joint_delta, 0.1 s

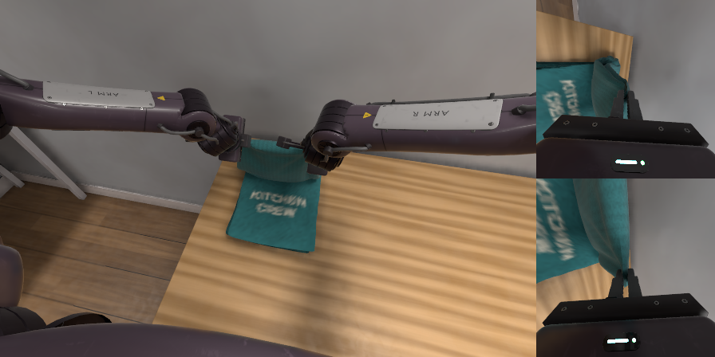R joints 103 11 -121 89 -51 -31 75, 636 -20 1071, 70 0 -71, 71 1 70, 8. L joints 102 45 -122 102 -38 -33 50, 635 198 1069, 70 0 -71, 71 1 70, 6. Torso joints 863. Base. Head 12 52. Camera 132 17 1567, 61 12 -79, 20 -98 0

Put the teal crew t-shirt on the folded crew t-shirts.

R492506496520502487504499 L492505497517498484505501 B500500500
